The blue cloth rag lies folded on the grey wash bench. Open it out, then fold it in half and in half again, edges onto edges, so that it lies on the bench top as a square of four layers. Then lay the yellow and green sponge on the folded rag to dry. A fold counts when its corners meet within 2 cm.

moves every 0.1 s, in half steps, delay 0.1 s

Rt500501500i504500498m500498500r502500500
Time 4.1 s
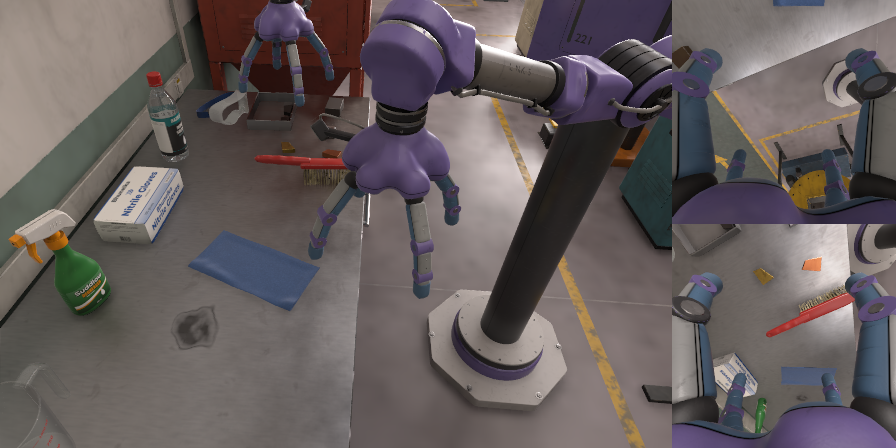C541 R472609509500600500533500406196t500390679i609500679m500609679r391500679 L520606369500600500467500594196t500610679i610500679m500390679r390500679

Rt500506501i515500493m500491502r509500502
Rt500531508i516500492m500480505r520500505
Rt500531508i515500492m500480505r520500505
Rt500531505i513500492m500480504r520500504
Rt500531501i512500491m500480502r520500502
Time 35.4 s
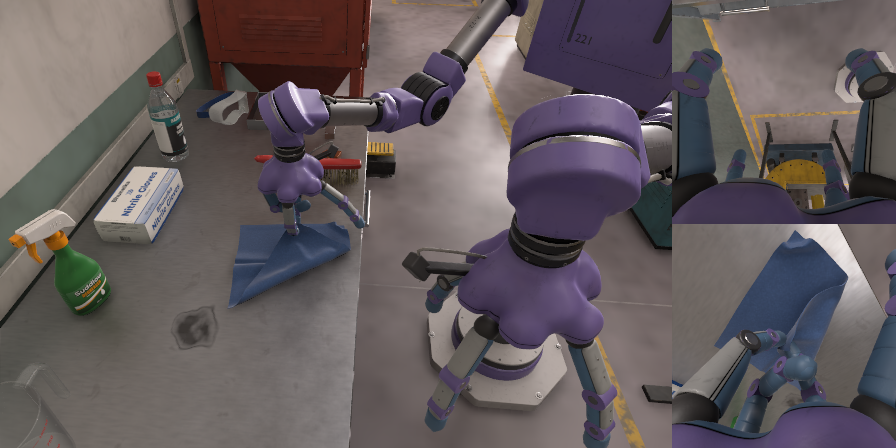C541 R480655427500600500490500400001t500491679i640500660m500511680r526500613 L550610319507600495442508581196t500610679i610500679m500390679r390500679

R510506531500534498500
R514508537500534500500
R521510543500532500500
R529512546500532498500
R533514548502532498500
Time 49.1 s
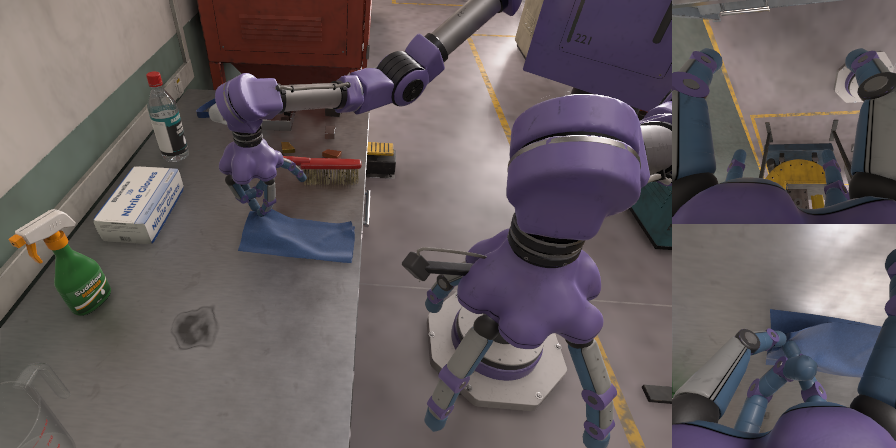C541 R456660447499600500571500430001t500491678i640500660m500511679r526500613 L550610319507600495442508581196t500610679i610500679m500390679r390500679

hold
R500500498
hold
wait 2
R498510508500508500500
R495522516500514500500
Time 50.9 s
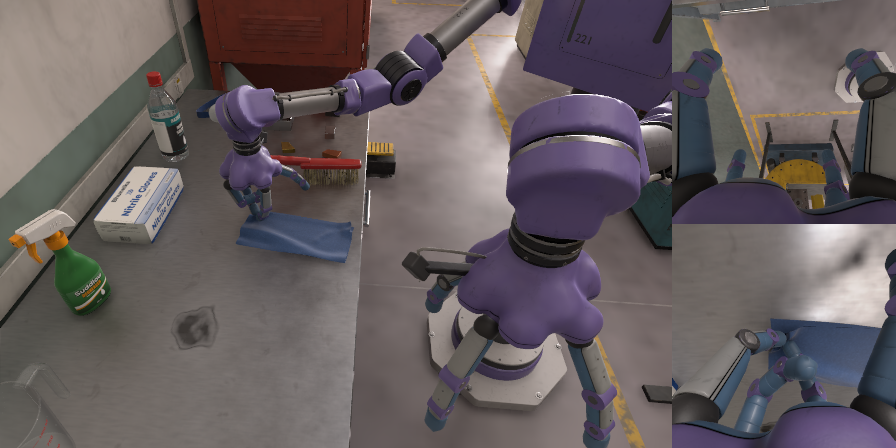C541 R454667452500600500560500420001t500491678i640500660m500511679r526500613 L550610319507600495442508581196t500610679i610500679m500390679r390500679

Rt500485502m500508501
Rt500491500m500508501
Rt500497498m500508500
Rt500502497m500508500
Rt500503497m500506499
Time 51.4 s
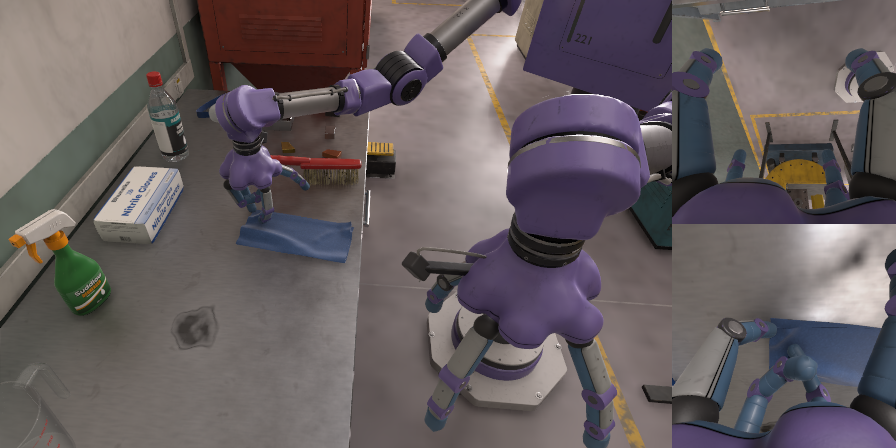C541 R454667452500600500560500420031t500472680i640500660m500522680r526500613 L550610319507600495442508581196t500610679i610500679m500390679r390500679

Rm500503499
Rm500501499
hold
hold
R500482500
R500468498500502500500t500499501
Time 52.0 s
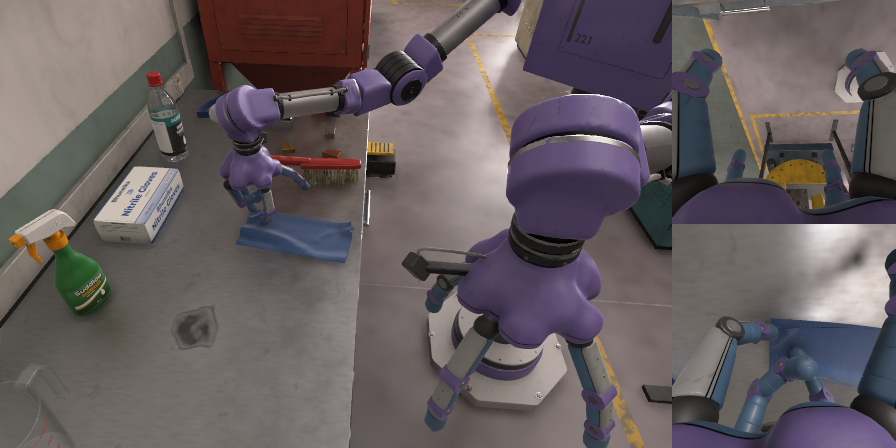C541 R454667452500600501560500420033t500475677i640500660m500527679r526500613 L550610319507600495442508581196t500610679i610500679m500390679r390500679

R496468494500510500500
R495480490500518500500
R495488490500526500500
R498494492500532500500
R495498490500534500500
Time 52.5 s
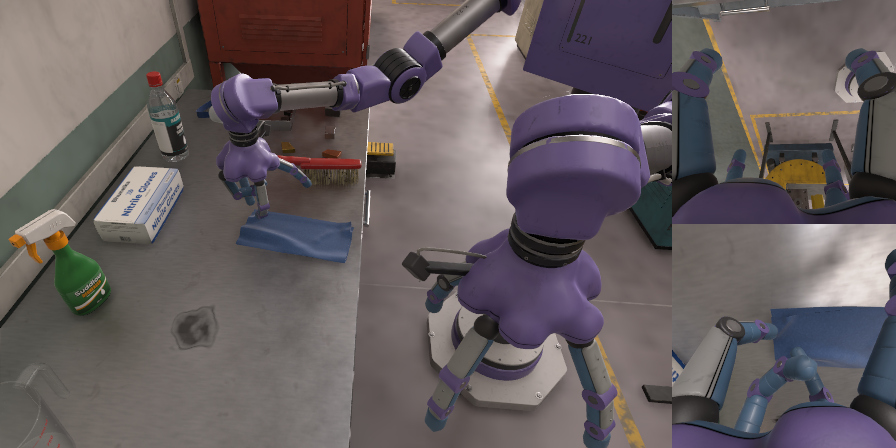C541 R453661450500600500548500412034t500474678i640500660m500527679r526500613 L550610319507600495442508581196t500610679i610500679m500390679r390500679

R493496488500534500500
R493494486500534500500
R495494488500534500500
R495494486500534500500
R493494486500536500500
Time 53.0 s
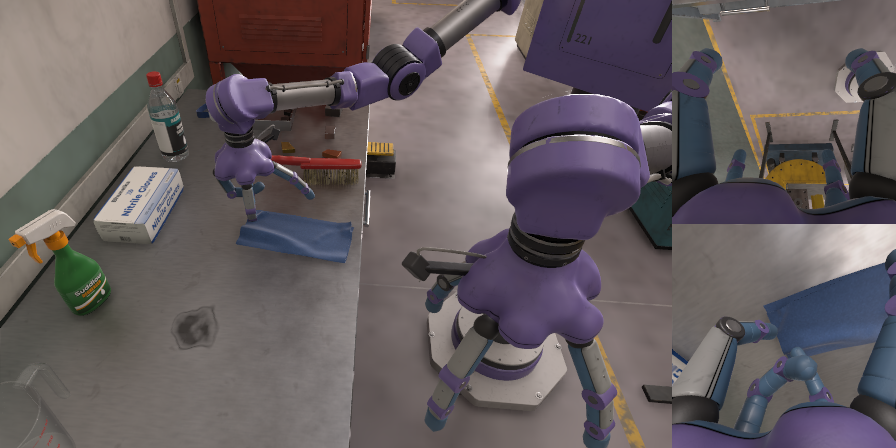C541 R452660447500600500518500402034t500474678i640500660m500527679r526500613 L550610319507600495442508581196t500610679i610500679m500390679r390500679

R493496488500536500500
R493494488500534502500
R493496488500532500500
R493494488500532500500
R493496490500526500500
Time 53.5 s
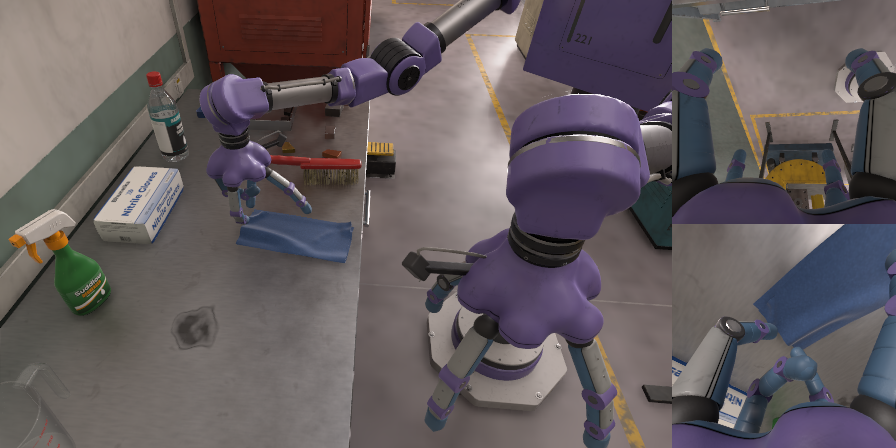C541 R450659444501600500486501401034t500474678i640500660m500527679r526500613 L550610319507600495442508581196t500610679i610500679m500390679r390500679

R498498492500518500500
hold
hold
hold
Rt500485500m500508499
hold
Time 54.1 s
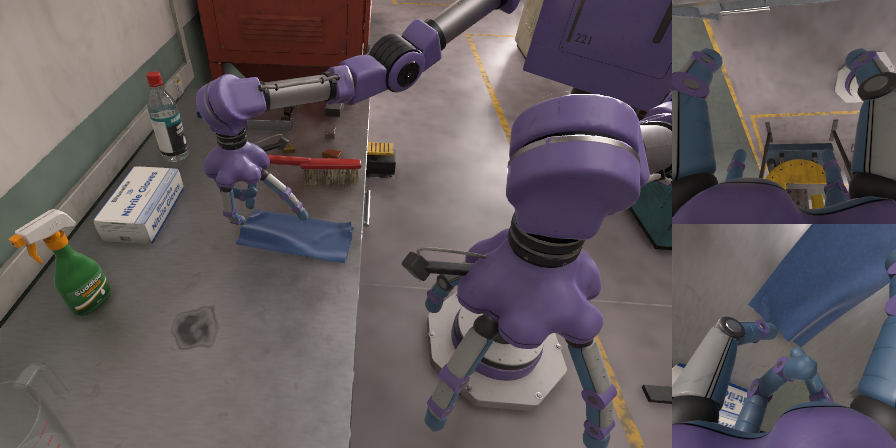C541 R450658442501600500475501403034t500474678i640500660m500527679r526500613 L550610319507600495442508581196t500610679i610500679m500390679r390500679

Rt500487499m500509499
Rm500511501
Rm500510501
Rt500498501
Rt500497502
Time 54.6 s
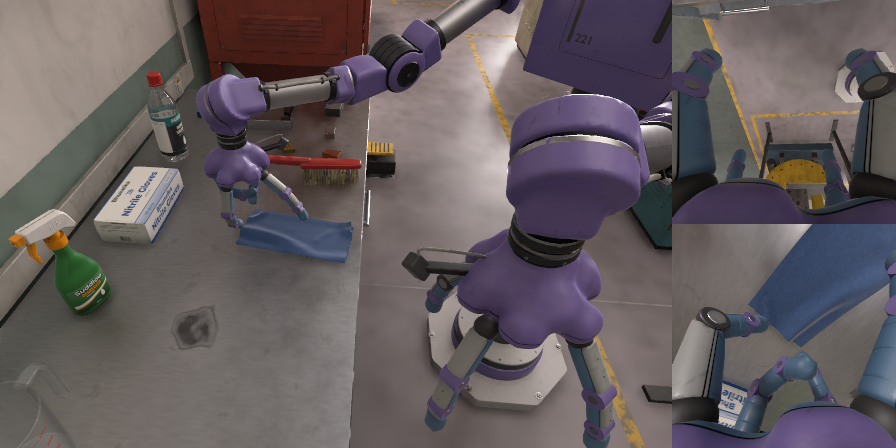C541 R450658442501600500475501403064t500458677i640500660m500541678r526500613 L550610319507600495442508581196t500610679i610500679m500390679r390500679

hold
hold
hold
R504520502500498502500
R508538502500494502500
R508544502500494500500
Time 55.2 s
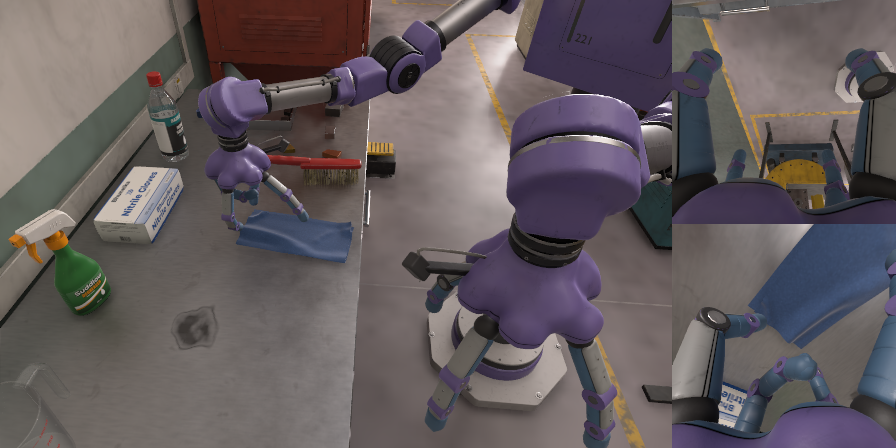C541 R450661443500600501476501403070t500455679i640500660m500545679r526500613 L550610319507600495442508581196t500610679i610500679m500390679r390500679

R504532500498496500500
R504526500
R502520500
R500512500
R500504500500500500500
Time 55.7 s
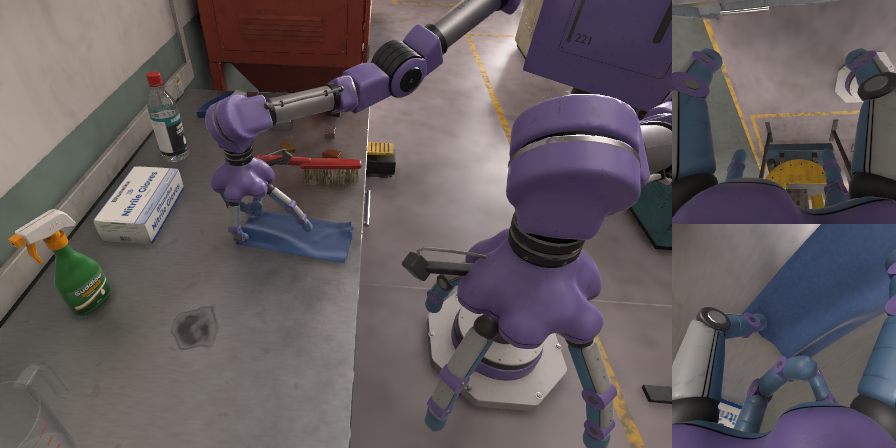C541 R451668443500600500479500402070t500455679i640500660m500544679r526500613 L550610319507600495442508581196t500610679i610500679m500390679r390500679

R500504500
hold
hold
Rt500490500m500510500
hold
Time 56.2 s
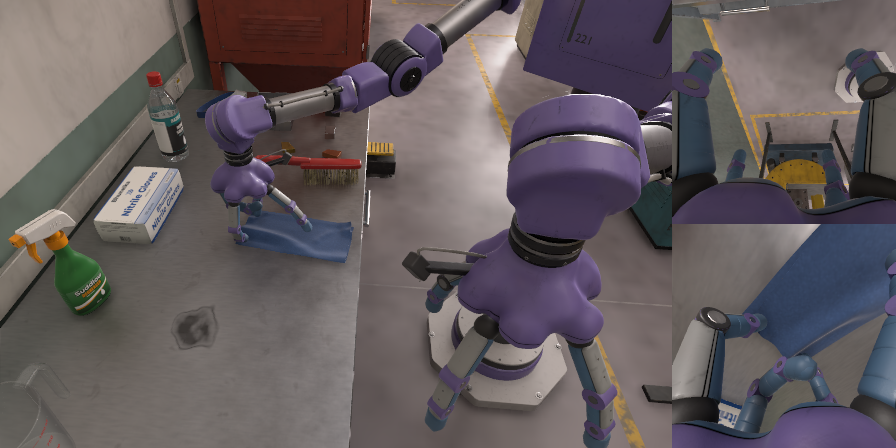C541 R451668443500600500479500402070t500455679i640500660m500544678r526500613 L550610319507600495442508581196t500610679i610500679m500390679r390500679

hold
Rm500505501
hold
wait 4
R502482500
R506462498
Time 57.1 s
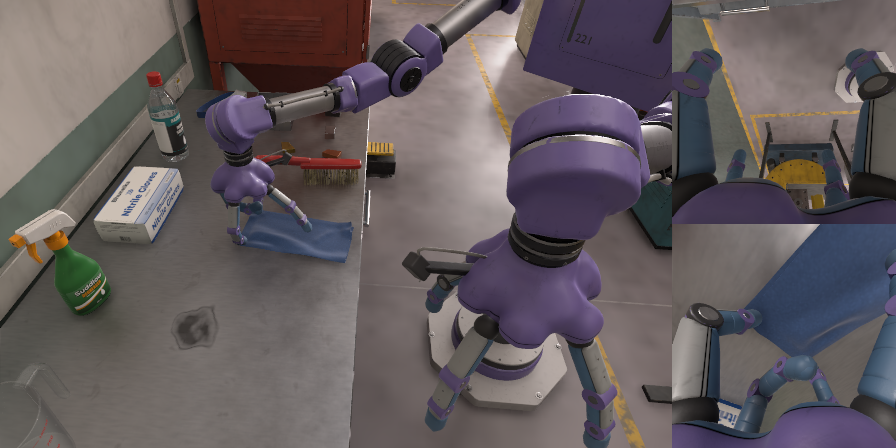C541 R451668443500600500479500402086t500447679i640500660m500552678r526500613 L550610319507600495442508581196t500610679i610500679m500390679r390500679

R516458493500496500500
R529468490500490500500
R549480483500478500500
R563486478500468502500
R576488471500464502500
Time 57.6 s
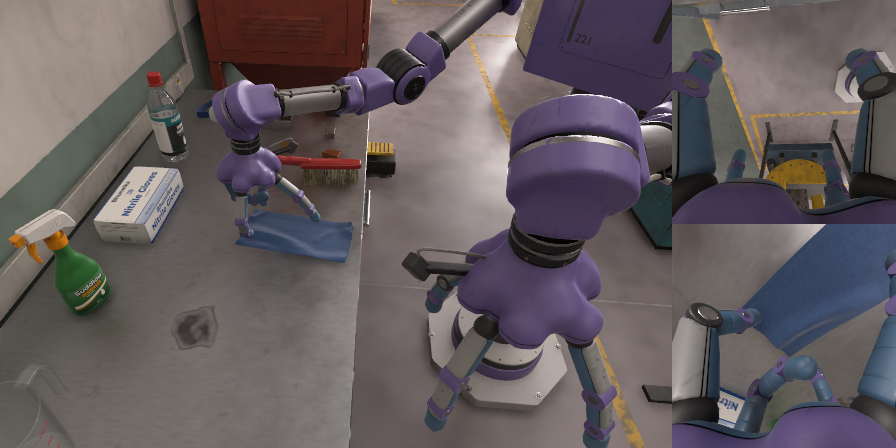C541 R457660440499600500487499401089t500445679i640500660m500554679r526500613 L550610319507600495442508581196t500610679i610500679m500390679r390500679

R584486469498464502500
R586486469498462502500
R586486469500462500500
R586486467500462500500
R584486467500462500500
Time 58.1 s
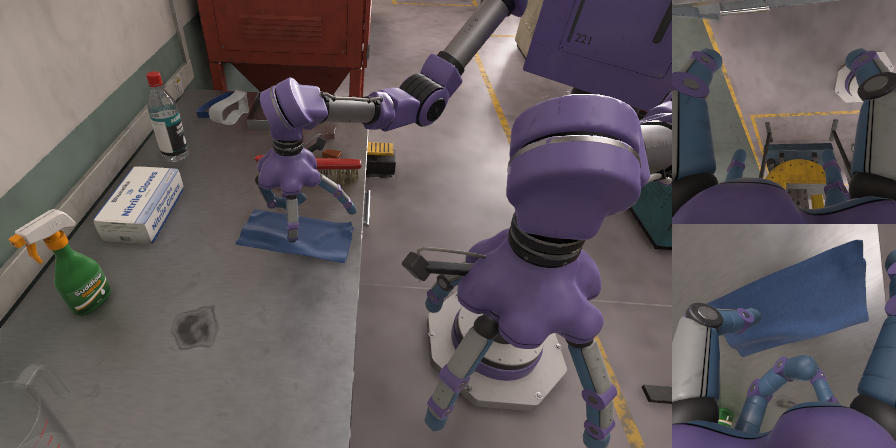C541 R478656432496600497520498402089t500445679i640500660m500554679r526500613 L550610319507600496442508581196t500610679i610500679m500390679r390500679

R582488469500464502500
R574488472500468502500
R559492479500476500500
R539494486500482498500
R519498491
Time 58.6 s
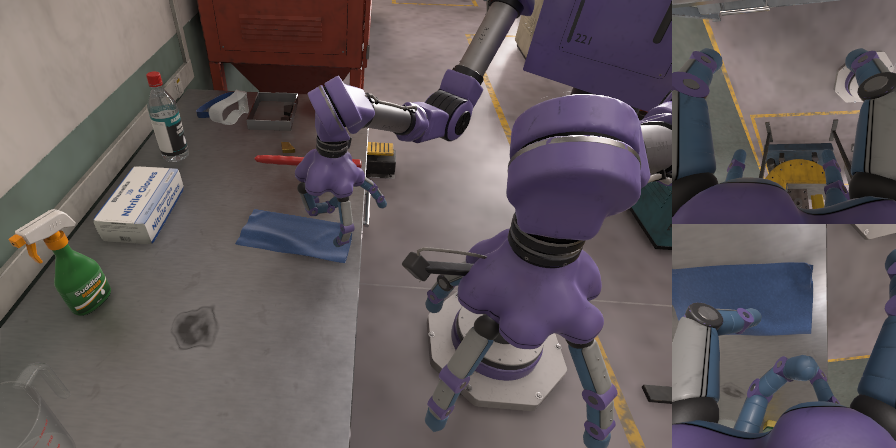C541 R498653424494600495548499412089t500445679i640500660m500554679r526500613 L550610319507600495442508581196t500610679i610500679m500390679r390500679

hold
hold
hold
Rt500513500m500489500
Rt500516501m500492502
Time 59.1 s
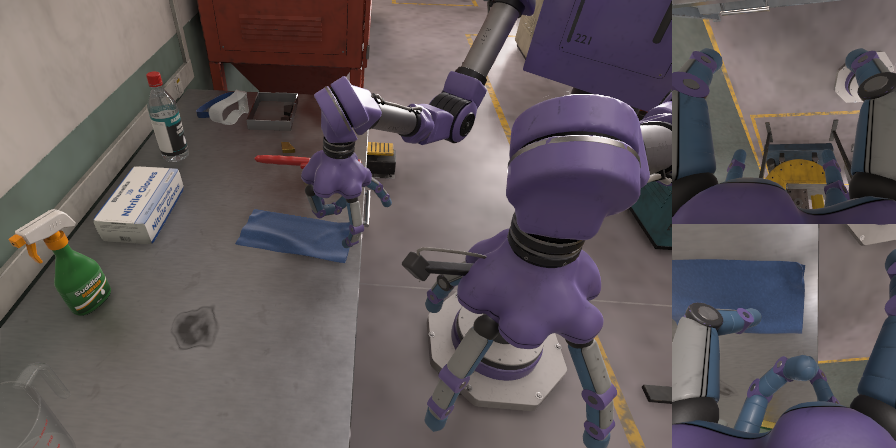C541 R500652423495600495552498414089t500445679i640500660m500554679r526500613 L550610319507600495442508581196t500610679i610500679m500390679r390500679

Rt500517501m500491502
Rt500512499m500490500
Rt500507499m500487498
Rm500489498
hold
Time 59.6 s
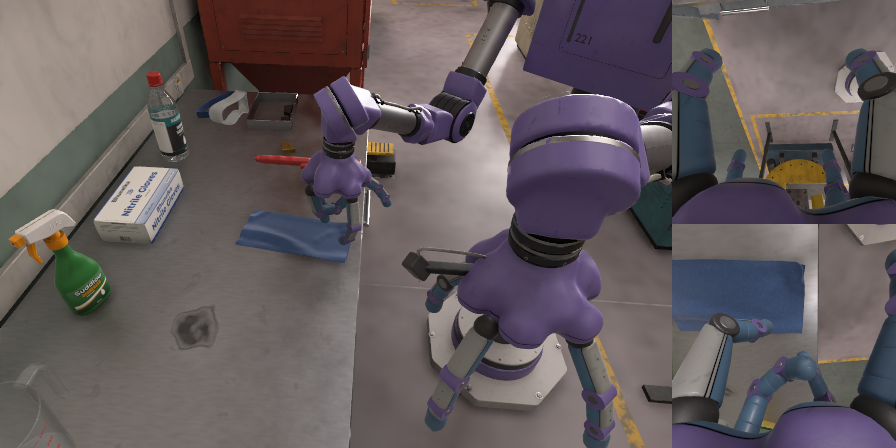C541 R500652423495600495552498414053t500467679i640500660m500539680r526500613 L550610319507600495442508581196t500610679i610500679m500390679r390500679

hold
hold
R497506522500500502500
R493514547498500504500
R488522573498500506500
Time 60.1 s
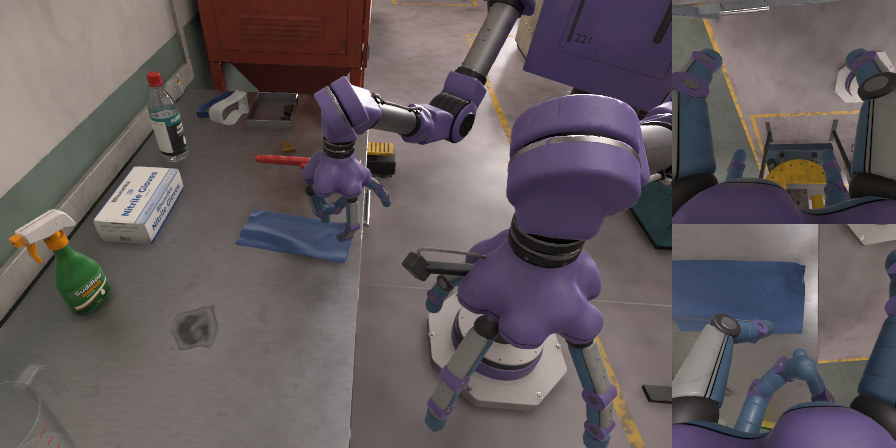C541 R500653425495600495552498414045t500468679i640500660m500533679r526500613 L550610319507600495442508581196t500610679i610500679m500390679r390500679

R485526585498502508500
R489528579498500508500
R494528560498500506500
R498532538
R505536524
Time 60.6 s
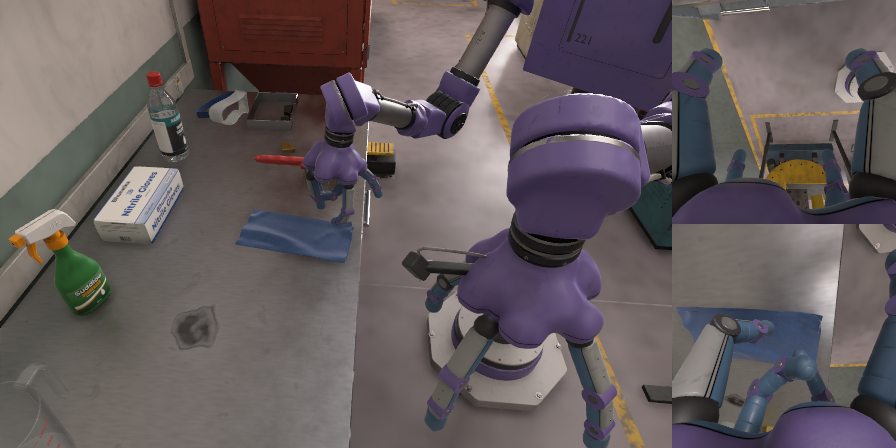C541 R498659443488599493551500414045t500468679i640500660m500532679r526500613 L550610319507600495442508581196t500610679i610500679m500390679r390500679

R517530517
R525518517
R527508516
R527504516
R525506515
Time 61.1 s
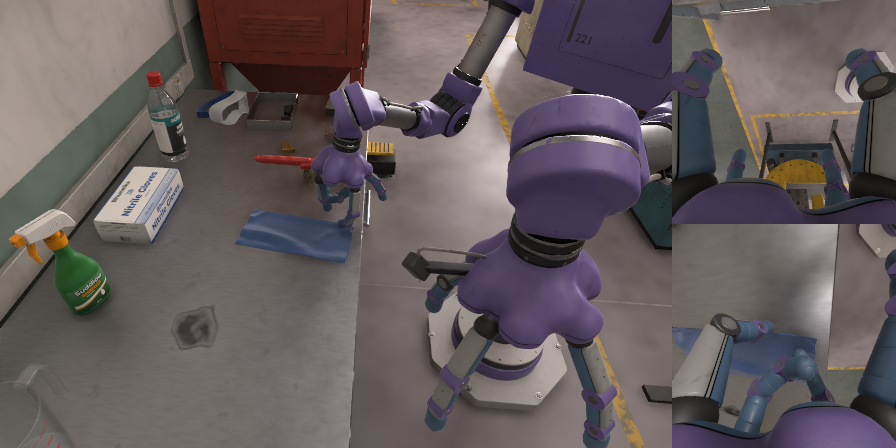C541 R502665449488599493551501414045t500468679i640500660m500532679r526500613 L550610319507600495442508581196t500610679i610500679m500390679r390500679

R523512515
R517514511
R510516507
R504510504
R502506502
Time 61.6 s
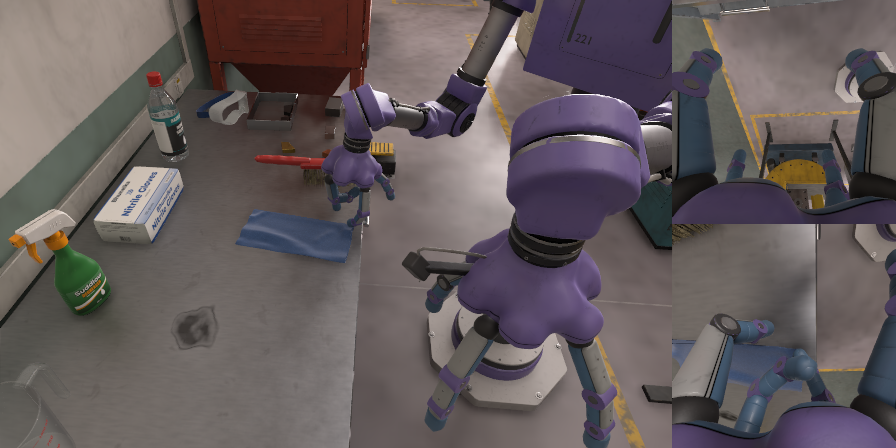C541 R507668452488599493551501414045t500468679i640500660m500532679r526500613 L550610319507600495442508581196t500610679i610500679m500390679r390500679

hold
hold
R498484498
R496466494
R493458480500500498500
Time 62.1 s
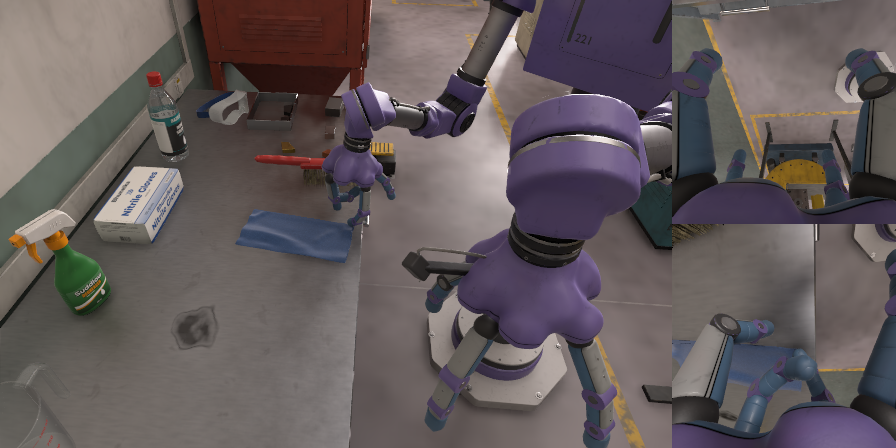C541 R507666452488599493551500414045t500468679i640500660m500532679r526500613 L550610319507600495442508581196t500610679i610500679m500390679r390500679

R490464463502500496500
R484472437504500494500
R479476419506500492500
R479476411506500492500
R481476413504500492500
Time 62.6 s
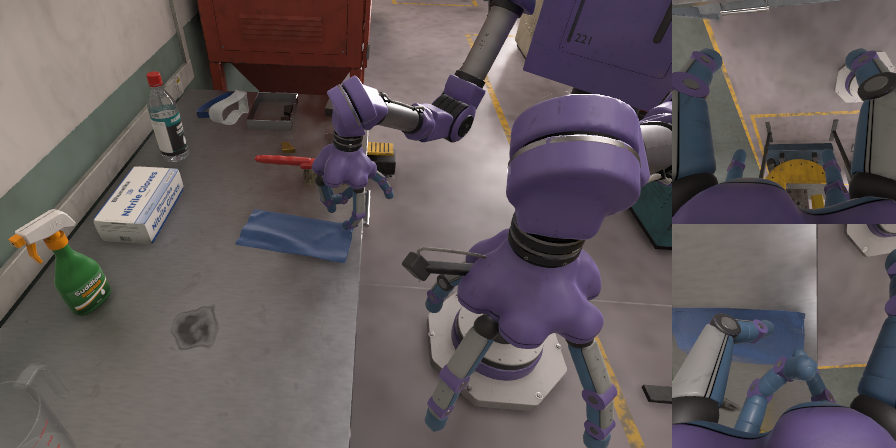C541 R503658437494600496551500414045t500468679i640500660m500532679r526500613 L550610319507600495442508581196t500610679i610500679m500390679r390500679

R486482431502500494500
R489488455502500498500
R495494478
hold
hold
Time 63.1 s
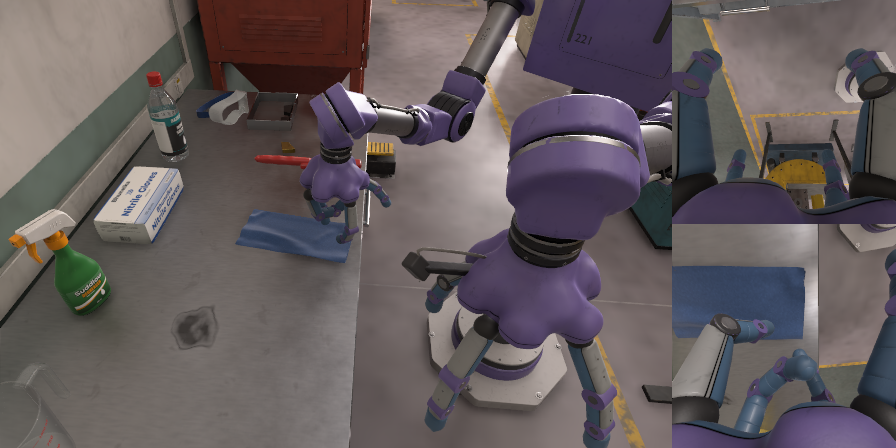C541 R500655424498600498551500414045t500468679i640500660m500532679r526500613 L550610319507600495442508581196t500610679i610500679m500390679r390500679

hold
R504516492500500498500
R509532483502500498500
R515544477502500498500
R515544477502500498500
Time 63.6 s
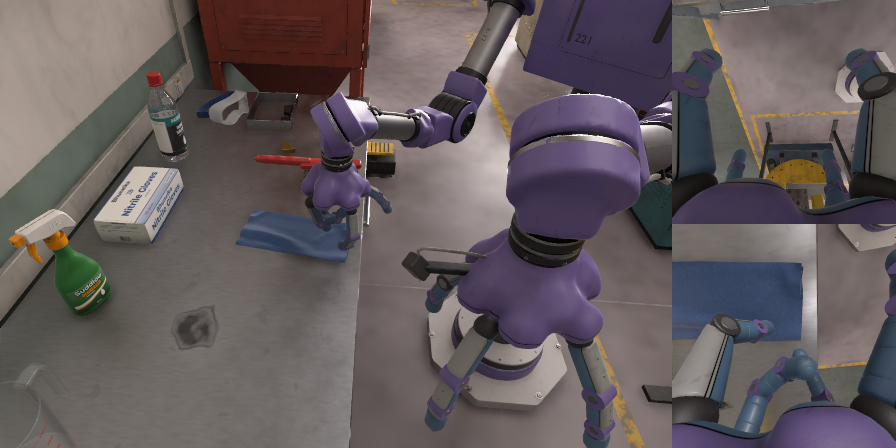C541 R502659422499600499551500414045t500468679i640500660m500532679r526500613 L550610319507600495442508581196t500610679i610500679m500390679r390500679

R511538483502500498500
R505528490
R502522496
R500520500
R500512500
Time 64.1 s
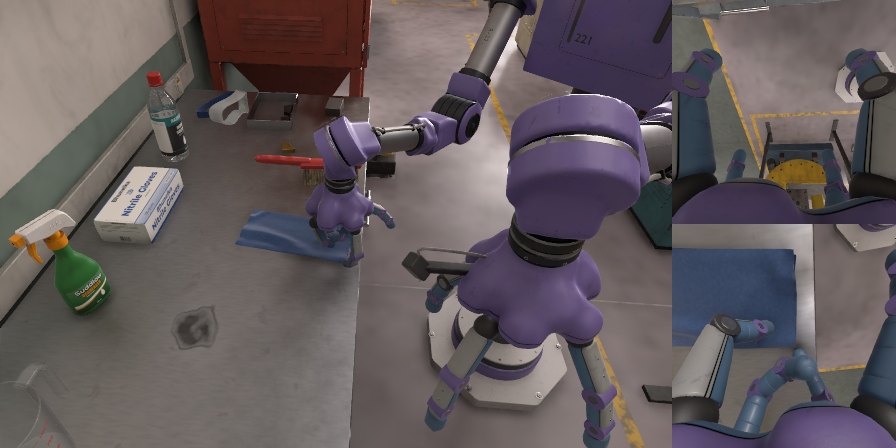C541 R504668419500600500551500414045t500468679i640500660m500532679r526500613 L550610319507600495442508581196t500610679i610500679m500390679r390500679

hold
hold
R500502500t500511502m500492501
hold
Rt500511501m500492500
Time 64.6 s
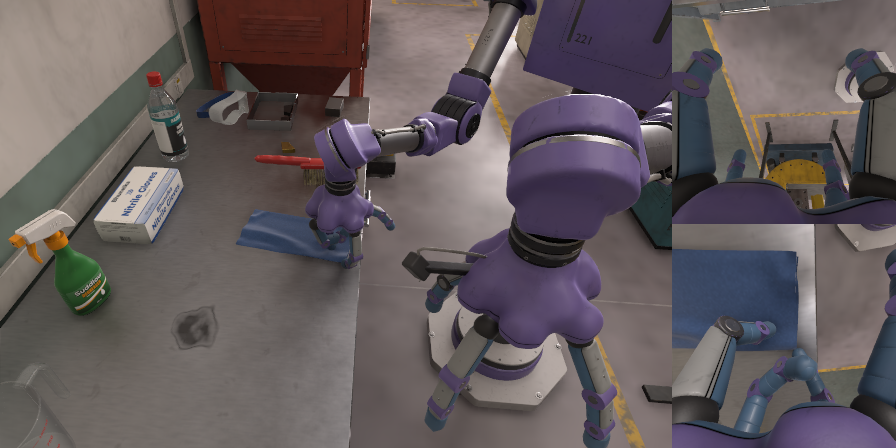C541 R503668419500600500551500414035t500474680i640500660m500529680r526500613 L550610319507600495442508581196t500610679i610500679m500390679r390500679

Rt500513499m500492500
Rm500492500
Rm500492499
Rt500502499m500492499
Rt500502499m500492499
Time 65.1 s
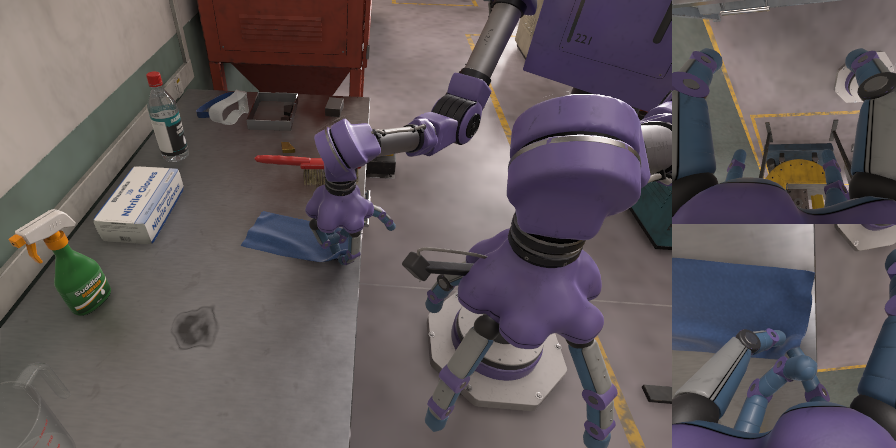C541 R504668419500600500551500414007t500490679i640500660m500517679r526500613 L550610319507600495442508581196t500610679i610500679m500390679r390500679

Rt500502499m499492499
Rm499492499
Rm499492498
R500504502m499491497
Rm499490496
R498500504t500503498m500490494
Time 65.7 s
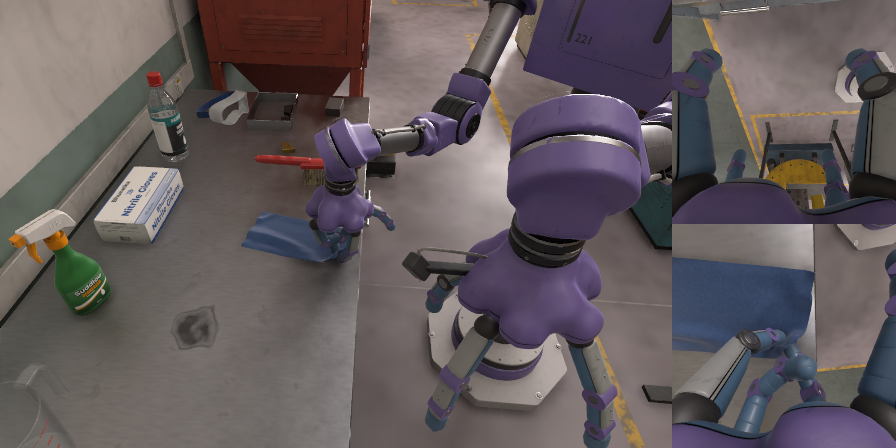C541 R504668419500600499551500414002t500489680i640500660m500510680r526500613 L550610319507600495442508581196t500610679i610500679m500390679r390500679

R495490510m500494496
R491478515m500498498
R491472515m500499498
R493472512m500499499
R493476510m500499499
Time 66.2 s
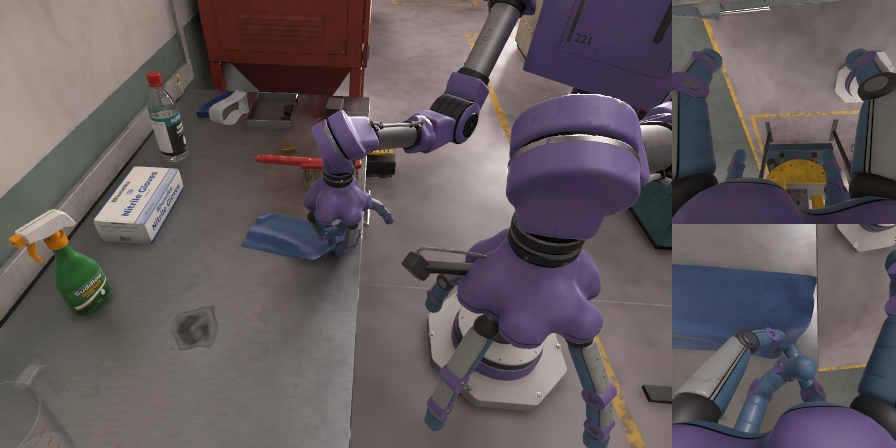C541 R502665421500600500551500414002t500489679i640500660m500511680r526500613 L550610319507600495442508581196t500610679i610500679m500390679r390500679

R494484506
hold
R498498502
hold
R500500500
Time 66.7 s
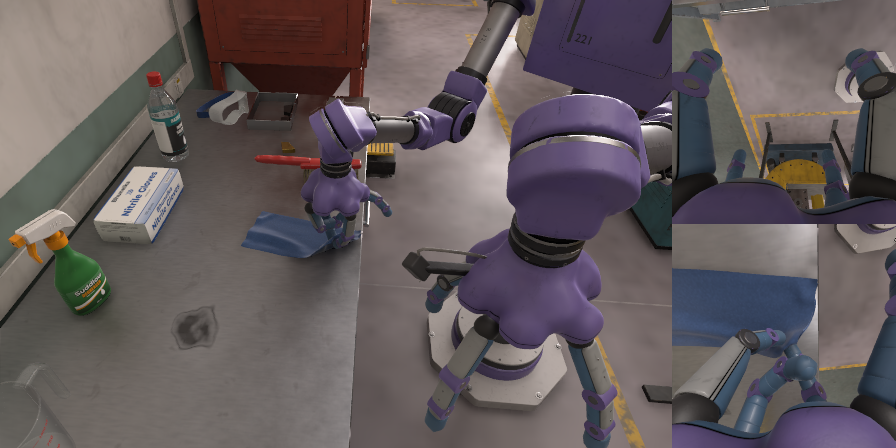C541 R501661423500600500551500414002t500490679i640500660m500511680r526500613 L550610319507600495442508581196t500610679i610500679m500390679r390500679

hold
hold
R491494513502492502500
R480488527504482506500
R470482540506472508500
R465478548508468508500
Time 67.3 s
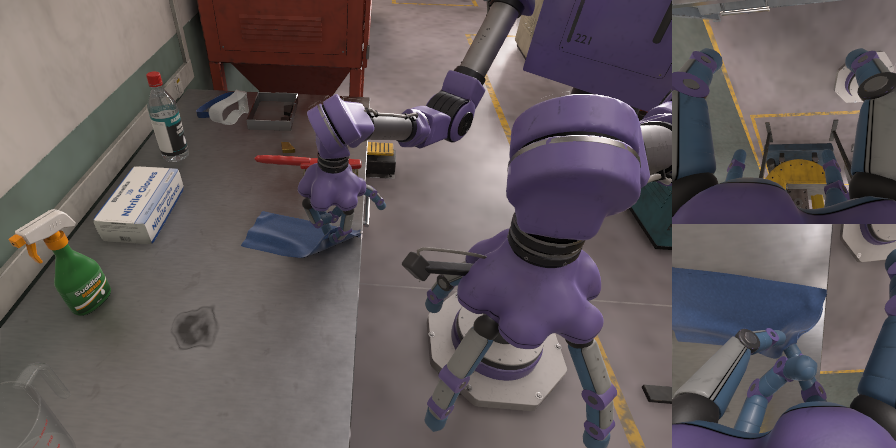C541 R498659427497600502559503419002t500490679i640500660m500511680r526500613 L550610319507600495442508581196t500610679i610500679m500390679r390500679

R461476550509466510500
R461480546509464510500
R460484538509464510500
R462490530508464506500
R465494522508464502500
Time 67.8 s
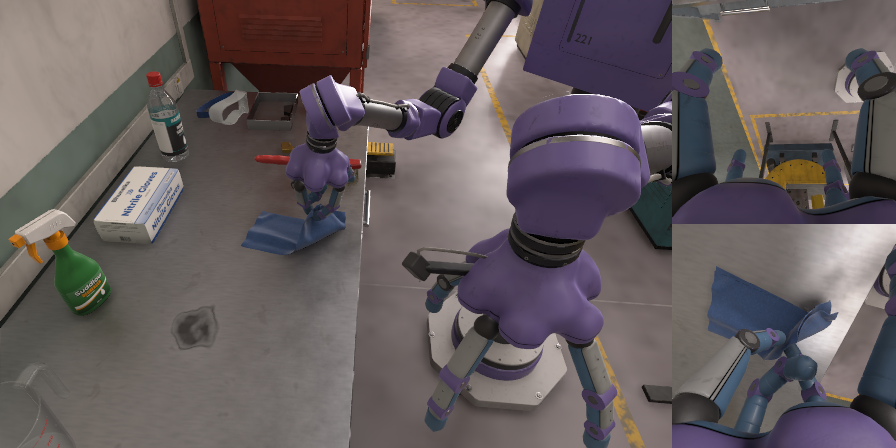C541 R488654439488599507581514443002t500490679i640500660m500511680r526500613 L550610319507600495442508581196t500610679i610500679m500390679r390500679

R469496514508464498500
R471498510508464496500
R472500508508464496500
R472504506508464496500
R470502504508464496500
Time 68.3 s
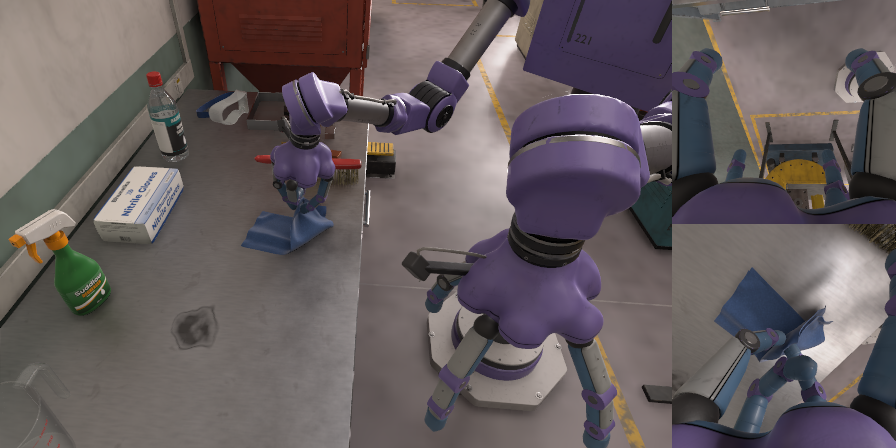C541 R480654442489599510596514474002t500490679i640500660m500512680r526500613 L550610319507600495442508581196t500610679i610500679m500390679r390500679

R472504504508464494500
R474504502508464494500
R474506500508464496500
R474504498506464496500
R476506495504466496500
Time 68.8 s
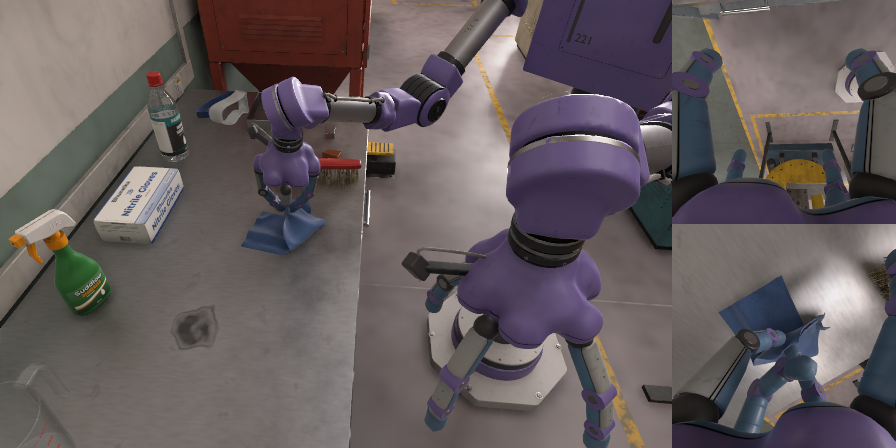C541 R473655443491599514599508508002t500490679i640500660m499512680r526500613 L550610319507600495442508581196t500610679i610500679m500390679r390500679

R474508494502468496500
R465514490496474494500
R457516483489478491500
R457520477485478489500
R460522470485478491500
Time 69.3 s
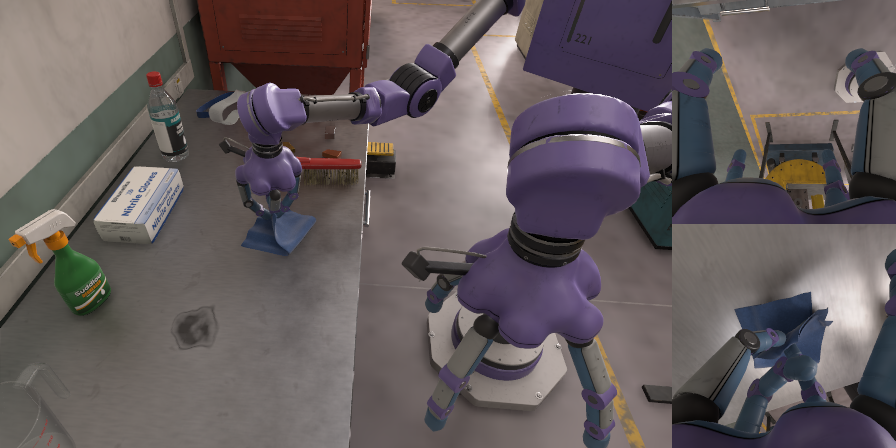C541 R464659440495600509594502533002t500490679i640500660m499512680r526500613 L550610319507600495442508581196t500610679i610500679m500390679r390500679

R470520474488484493500
R481518477490490497500
R491518481
R497518482496498500500
R499512486
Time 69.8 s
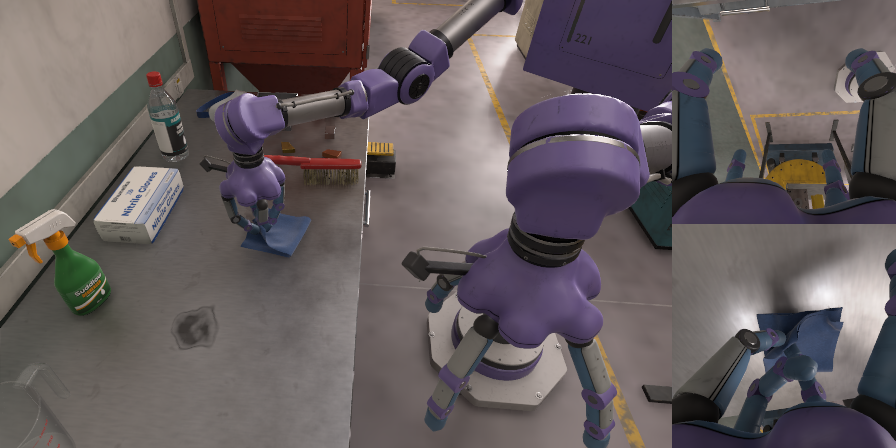C541 R458664434500600501590500543002t500490679i640500660m499512680r526500613 L550610319507600495442508581196t500610679i610500679m500390679r390500679

hold
hold
hold
hold
Rt500485503m501508501
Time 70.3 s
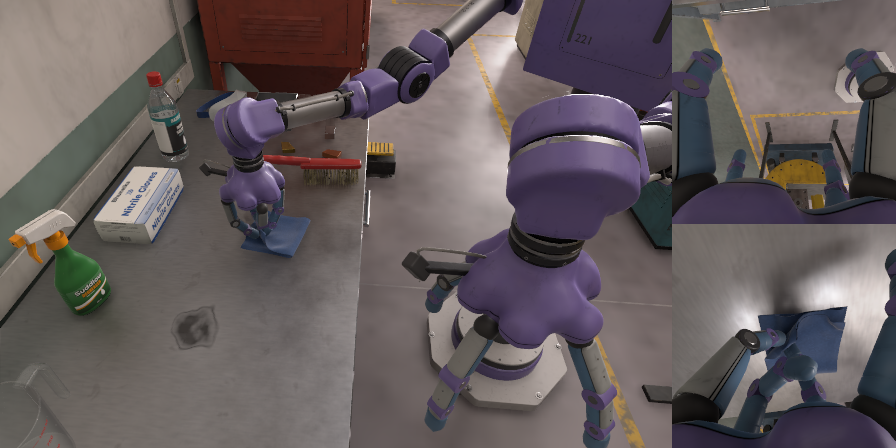C541 R458665432500600500590500543002t500490679i640500660m499512680r526500613 L550610319507600495442508581196t500610679i610500679m500390679r390500679

hold
Rt500485502m500508501
Rt500485501m500508500
Rt500489500m500508500
Rt500496498m500508500
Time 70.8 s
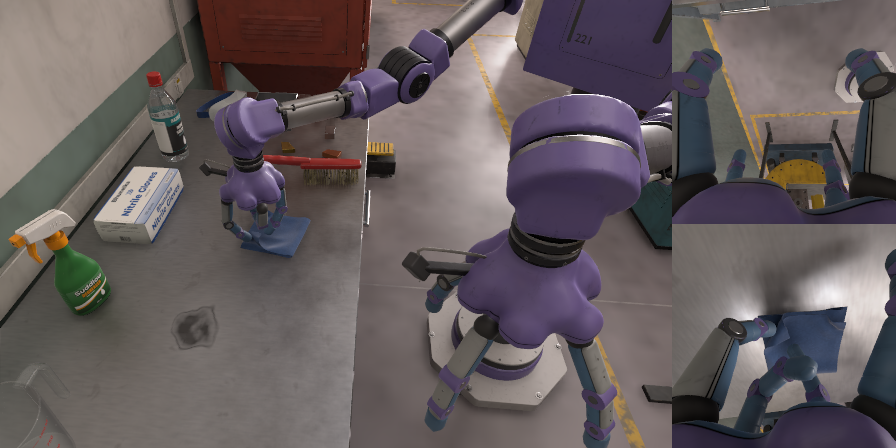C541 R458665432500600500590500543034t500468682i640500660m500521680r526500613 L550610319507600495442508581196t500610679i610500679m500390679r390500679

Rt500503497m500508500
Rt500505496m500508499
Rt500502498m500505499
Rt500498500
hold
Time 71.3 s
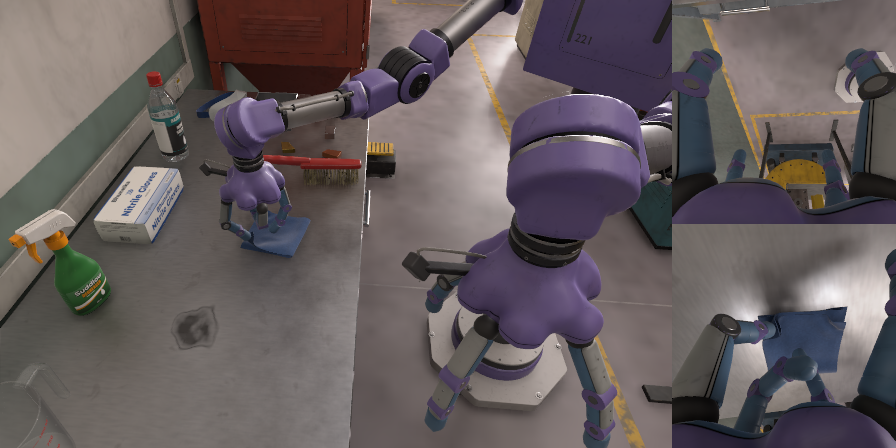C541 R458665432500600500590500543044t500468678i640500660m500532679r526500613 L550610319507600495442508581196t500610679i610500679m500390679r390500679

hold
R486504495
R473508488500500502500
R467502484498500506500
R471496484494500508500
R471490484493500510500
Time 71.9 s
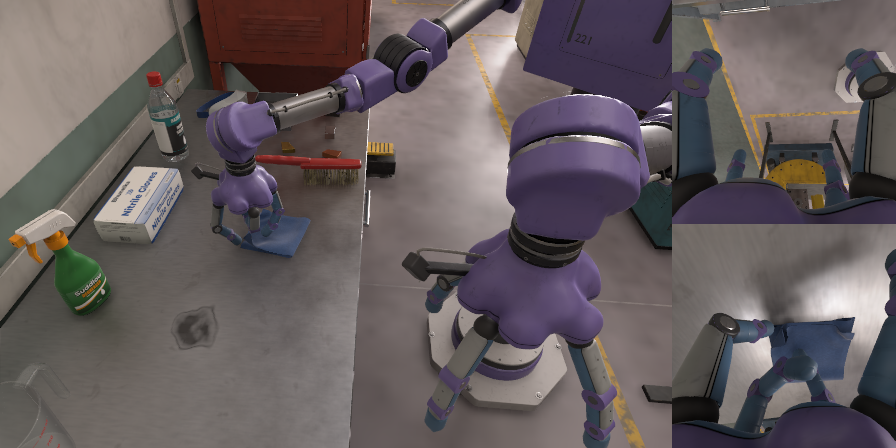C541 R453666430498600499590502543046t500467679i640500660m500532679r526500613 L550610319507600495442508581196t500610679i610500679m500390679r390500679

R473488486495500510500
R475492485493500510500
R475498485491500513500
R477508487493500512500
R481512489495500510500
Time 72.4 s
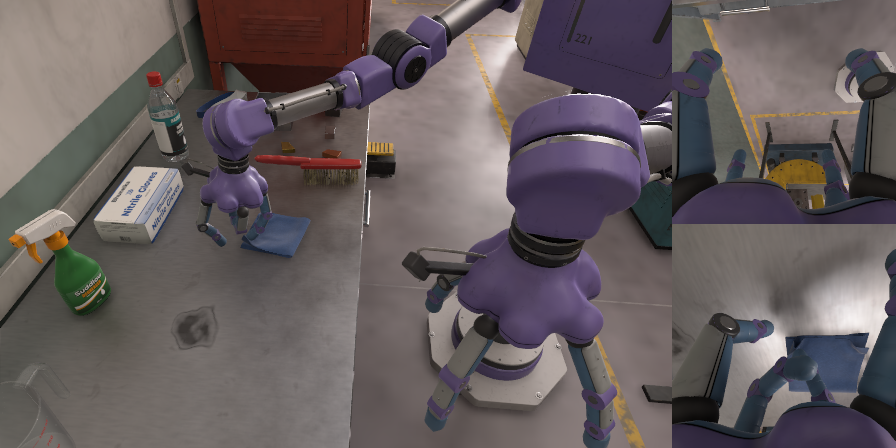C541 R446664426489599493590513542046t500467679i640500660m500532679r526500613 L550610319507600495442508581196t500610679i610500679m500390679r390500679

R485514491494500508500
R488514495494500508500
R492510496496500506500
hold
hold
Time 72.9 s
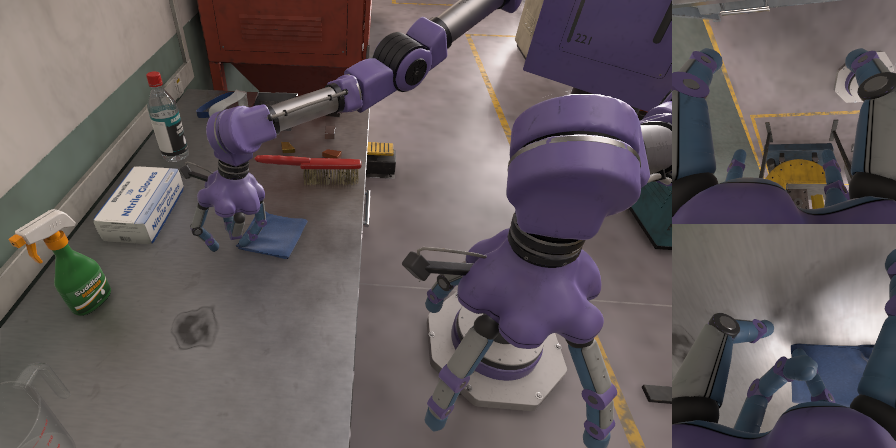C541 R442667424482598489588521542044t500467679i640500660m500531678r526500613 L550610319507600495442508581196t500610679i610500679m500390679r390500679

hold
R502490500500500498500
R504476502502500496500
R506464504504500496500
R512460507506500494500
R521458511509500487500
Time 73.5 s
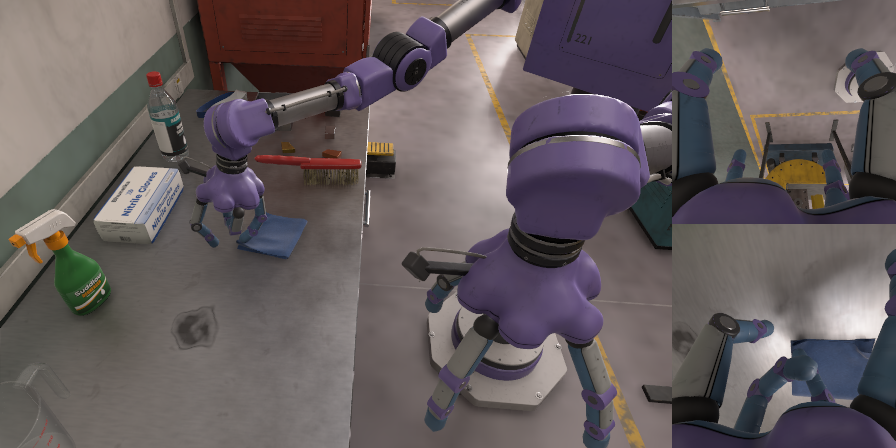C541 R443662425484598490589519542045t500467679i640500660m500532679r526500613 L550610319507600495442508581196t500610679i610500679m500390679r390500679

R525458513511500483500
R523464511509500483500
R517476511507500488500
R510488507506500492500
hold
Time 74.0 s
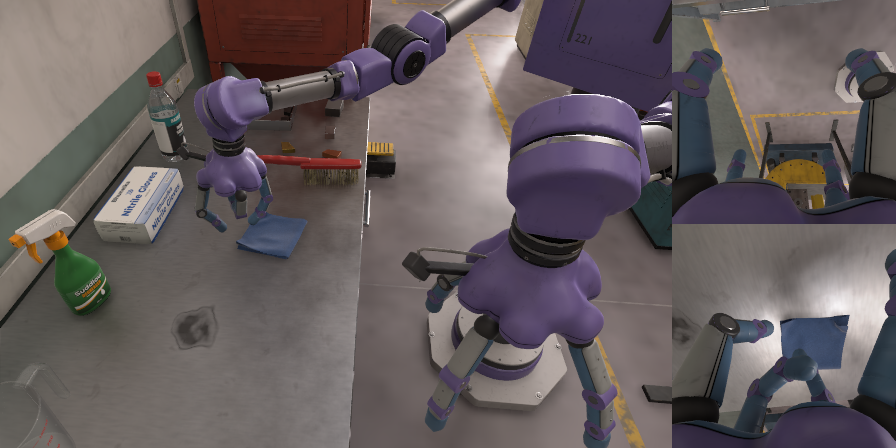C541 R449653428495600497590506543045t500467679i640500660m500532679r526500613 L550610319507600495442508581196t500610679i610500679m500390679r390500679

hold
hold
hold
R505508520
R512518541502500498500
